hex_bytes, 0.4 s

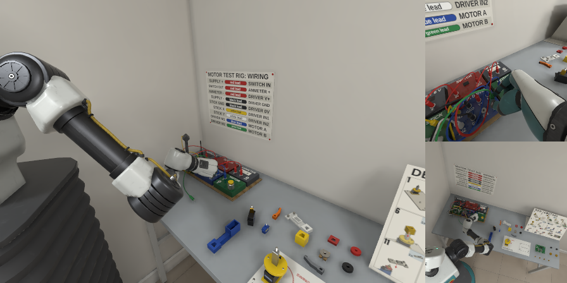R -40 499 803, 9 76 65, 99 0 -14, 1, tips 15 34 124, 16 55 126, 6 44 64, -10 43 56, -22 42 51. Base. Camera 580, -3 41 91, 100 7 0

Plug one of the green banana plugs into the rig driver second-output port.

80C80081081081180DFFF7FF7C580A80182F80980180181C8017F181D8087F381A800800800
